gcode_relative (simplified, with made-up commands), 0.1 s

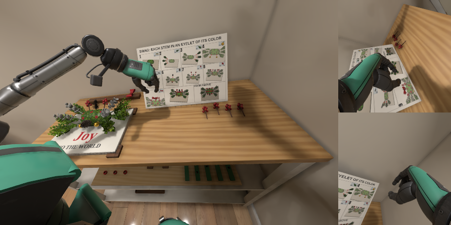R 679 147 1197, 50 8 -86, 85 13 51, 11, tips 15 29 124, 15 65 125, 6 44 74, -10 40 66, -21 39 59. L 479 364 946, 33 18 -93, -48 88 0, 11, tips 15 -29 125, 15 -65 125, 6 -44 75, -10 -40 66, -21 -39 60. Base. Head 34 28. Camera 199 51 1171, 57 49 -66, 54 -83 -16

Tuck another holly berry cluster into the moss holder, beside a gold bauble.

T1 G91 G1 X0.0 Y0.0 Z0.0 A0.0 B0.0 C0.0 S10.6
T2 G91 G1 X10.6 Y-21.0 Z0.1 A-0.9 B1.5 C1.1 S10.6
